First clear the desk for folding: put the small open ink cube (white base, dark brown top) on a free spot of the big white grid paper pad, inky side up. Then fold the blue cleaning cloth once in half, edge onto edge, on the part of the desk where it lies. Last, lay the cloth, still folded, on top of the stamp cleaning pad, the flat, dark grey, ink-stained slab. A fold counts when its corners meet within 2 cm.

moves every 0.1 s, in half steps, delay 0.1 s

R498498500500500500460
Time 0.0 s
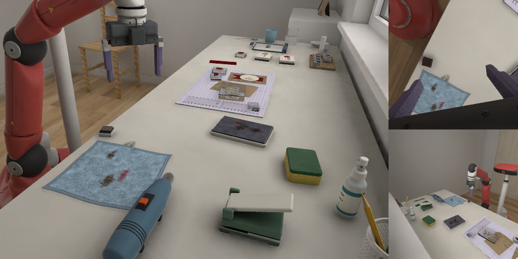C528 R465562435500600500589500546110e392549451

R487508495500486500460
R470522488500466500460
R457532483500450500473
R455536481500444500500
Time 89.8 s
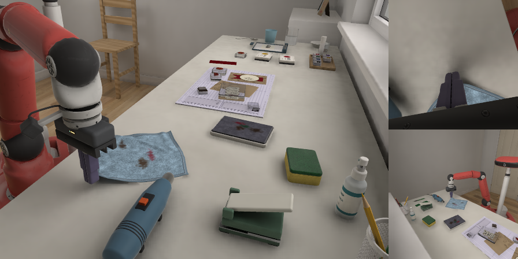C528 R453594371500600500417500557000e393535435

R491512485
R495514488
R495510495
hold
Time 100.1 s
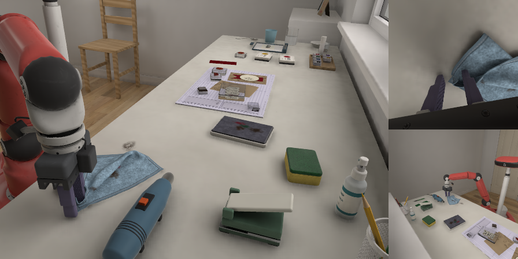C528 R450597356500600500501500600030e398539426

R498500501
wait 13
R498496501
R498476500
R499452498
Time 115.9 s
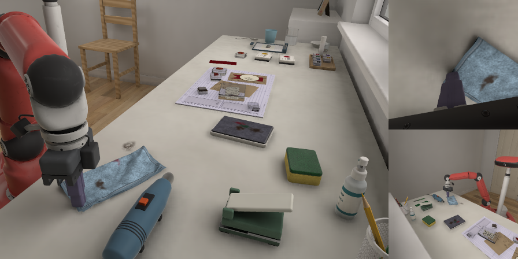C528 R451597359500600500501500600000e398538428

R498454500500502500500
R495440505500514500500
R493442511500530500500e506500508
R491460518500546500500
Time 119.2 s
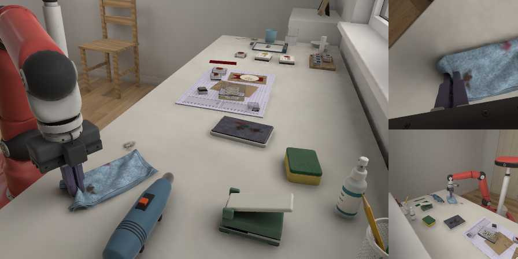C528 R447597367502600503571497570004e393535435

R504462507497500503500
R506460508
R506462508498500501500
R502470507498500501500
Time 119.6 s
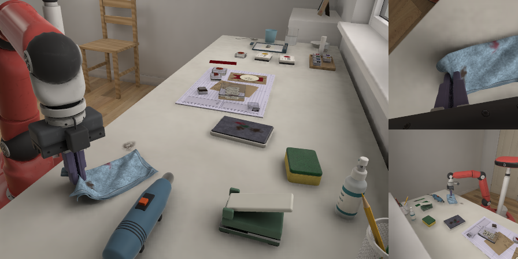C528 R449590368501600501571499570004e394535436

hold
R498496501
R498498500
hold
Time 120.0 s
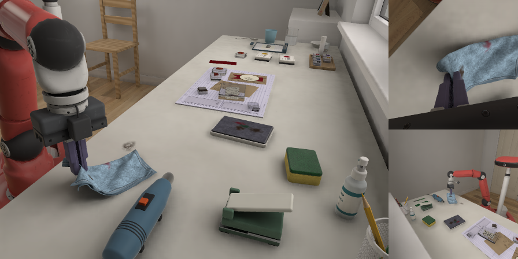C528 R449586369500600500571500570004e394535436

R503486505
R509464513
R517442521498498500500
R524430527497496497500
R532426531497496495500
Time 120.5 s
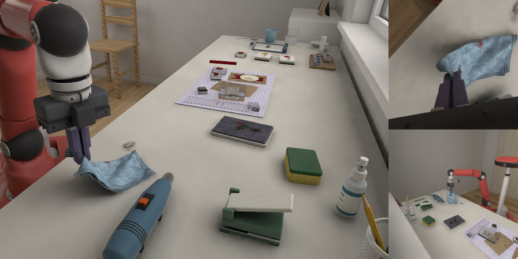C528 R451580371500600499571500570004e394535436

R533424533495494495500
R536426536493490494500
R539428543493486494500
R543434550491478496500
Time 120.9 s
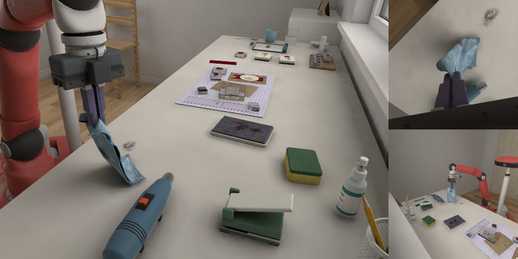C528 R459564378504600496568500574004e397536437

R550444558487468501500
R554458565484456504500
R553476567482448508500
R550484566482444508500
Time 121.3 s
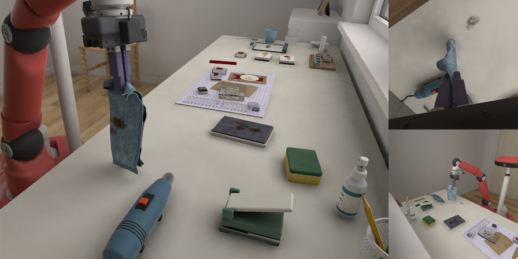C528 R469552390506599488549507587004e402537439

R548490564482442508500
R549492562484442506500
R547494561484442504500
R543496558486440505500
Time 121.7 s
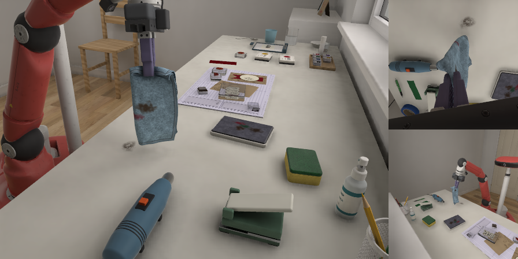C528 R480550404508597478509522597004e406538444

R541496558488440505500
R544496556491440504500
R545498559491440502500
R545498561490440500500
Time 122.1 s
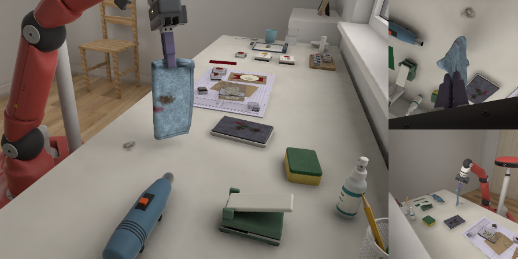C528 R490549417515595474465530589004e408538447

R548496565490440500500
R552496571490442498500
R560498575491444494500
R554498571494450492500
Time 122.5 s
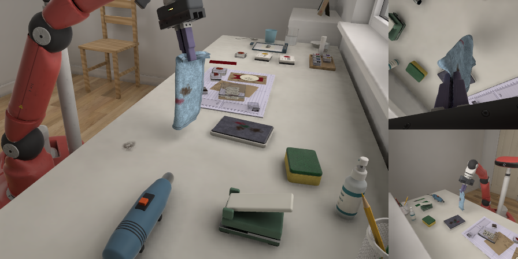C528 R501549430526594476431535563004e411539450

R545498561498458493500
R531498541499472496500
R512498519
hold
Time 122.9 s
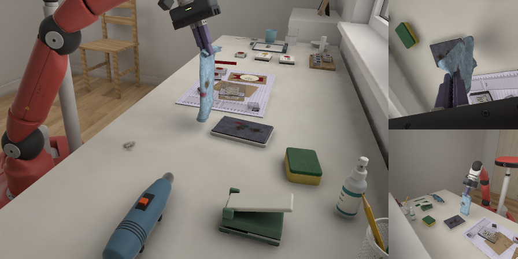C528 R511549443536592483417540539004e415541452

hold
R498498500
hold
hold
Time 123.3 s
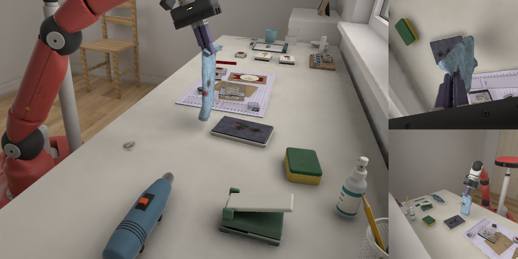C528 R511549444537591483417540538004e415541452

hold
hold
hold
hold
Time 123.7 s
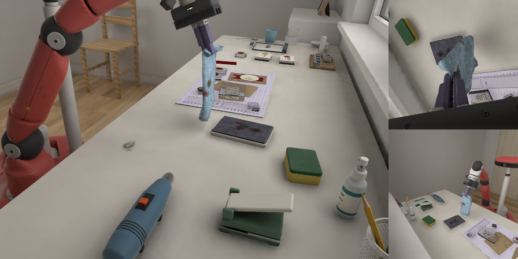C528 R511549444537592483417540538004e416542452

R500518500e490494508
R503536497
R508544494
R513546491
R519548488
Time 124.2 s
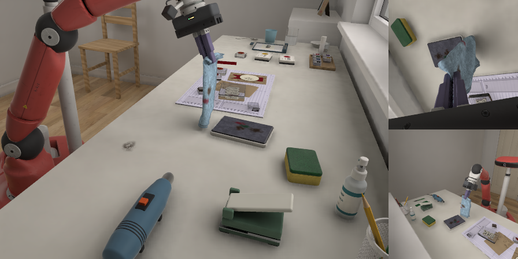C528 R513555443537592483417540538004e412540453

R524544485
R529542483
R533540483
R537538483
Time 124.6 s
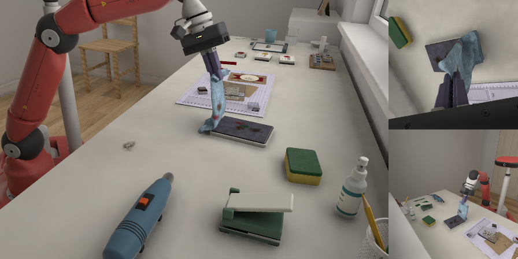C528 R518565440536592483417540538004e414541451

R537536483
R538536481499500498500
R538534481
R538532481499500498500
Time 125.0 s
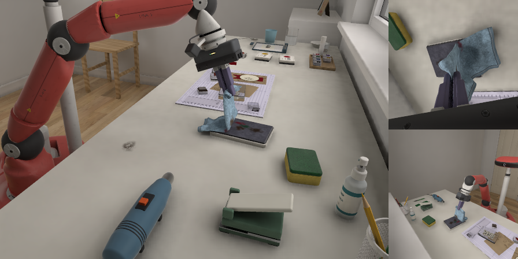C528 R527574436537591483417540538004e421545450

R537528483499500498500
R535524482499498496500
R535522482497498495500
R535520484497500495500
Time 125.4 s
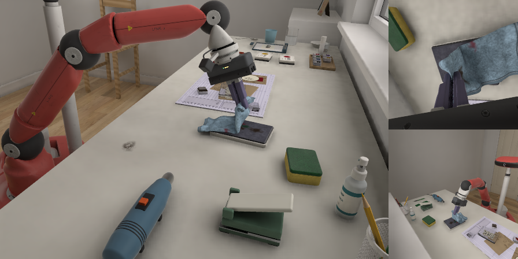C528 R535581432538591483418542538004e428550448

R537520484497500495500
R535520482498500493500
R535518482498500493500
R533516483497500495500
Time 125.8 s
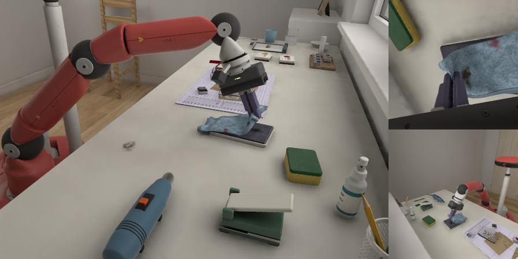C528 R544585428541589481419546537004e435556446

R528516486497500495500
R516508492
hold
hold
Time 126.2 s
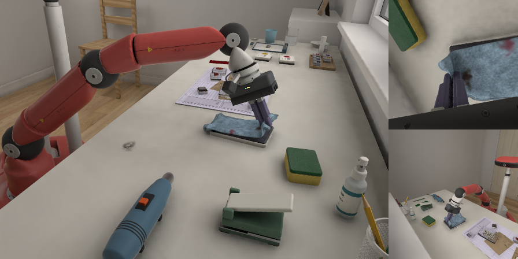C528 R550589425544588480420548536004e440561445

hold
hold
R503500497499500496500
R510500492498500493500
R513500491496500493500
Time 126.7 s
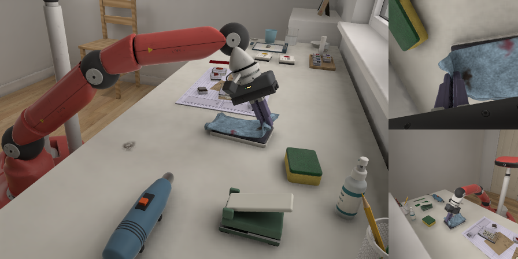C528 R550589425545587480421549536004e440561445

R514498493496500493500
R507498498
hold
hold
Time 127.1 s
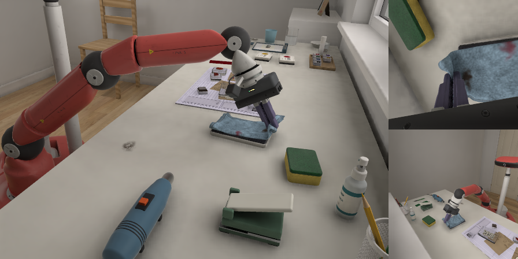C528 R553589424549585478423553535004e440561445

hold
hold
R498498500500500500526
hold
hold
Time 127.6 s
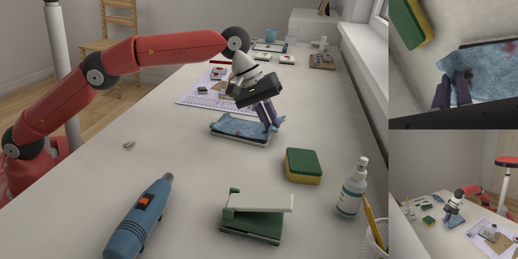C528 R553589423549585478423553535018e440562445

hold
R495494503
R488476505
R481454510
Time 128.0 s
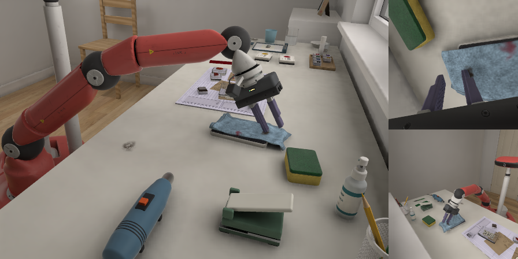C528 R553588424548585478423553535030e440562445

R475436518
R470432528
R465436541
R460446552
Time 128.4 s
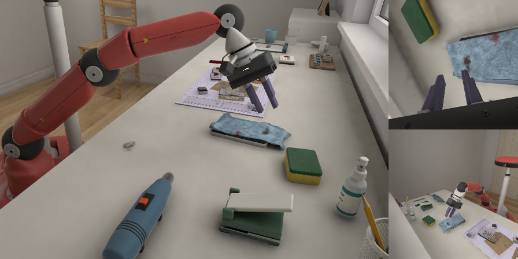C528 R548576428549584478423554535030e439560447

R455462563501500504500
R454478569504500507500
R462492563504500507500
R469498548503500505500
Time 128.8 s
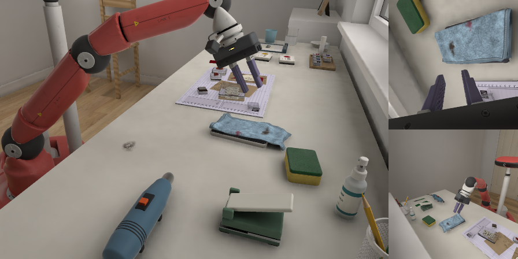C528 R539569441546586479422550536030e433553452

R483498529
R491498510
hold
hold
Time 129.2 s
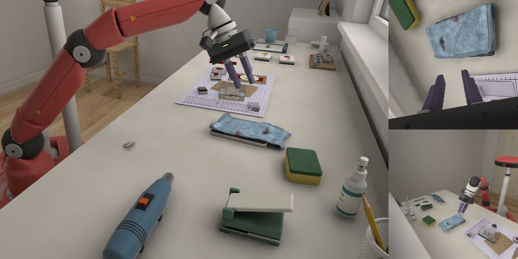C528 R536569446545587480421549536030e429550455

R494508499531518501470
R490518498559540504500
R489522493556552506500
R488522497537556507500
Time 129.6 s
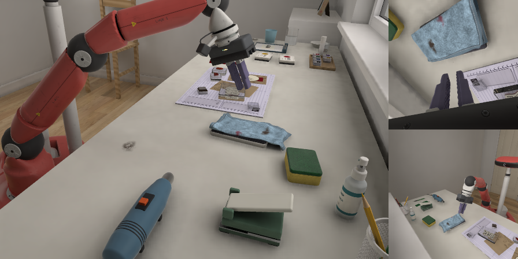C528 R536572446540591495429534562006e431552451

R488520499527558509500
R490522500523560508500
R489522495521560507500
R488520497520560509500
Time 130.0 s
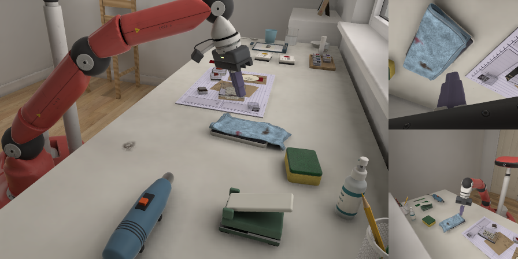C528 R534577445533594498462516591000e433554450

R488520497520562509500
R490522500518562509500
R488522499518562509500
R488524499516560510500
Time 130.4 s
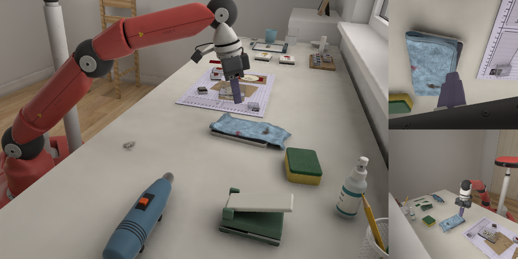C528 R532581445526597498506500600000e435555451

R488532499512552511500
R487538503509542515500
R484536506506524516500
R485530511504508516500
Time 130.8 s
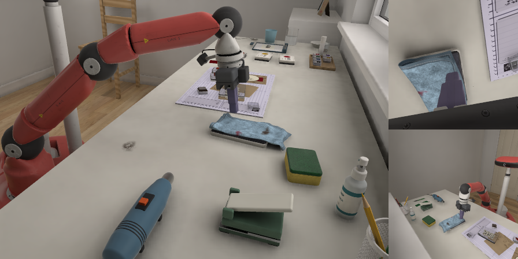C528 R530589445516599499540495591000e437557451

R482520514501500513500
R480514516501498513500
R482508514500500508500
R487508509500500506500
